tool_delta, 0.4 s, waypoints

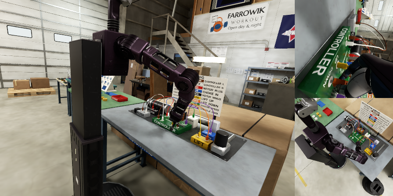R 245 399 922, 63 65 43, -53 -5 85, 2, tips 13 28 104, 14 48 106, 5 38 53, -8 36 47, -19 35 43. Base. Camera 463, 2 24 97, 100 -8 0

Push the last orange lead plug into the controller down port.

R505499502500500500498t505522491i504478489m500500500r500500500l500500500 B500500500
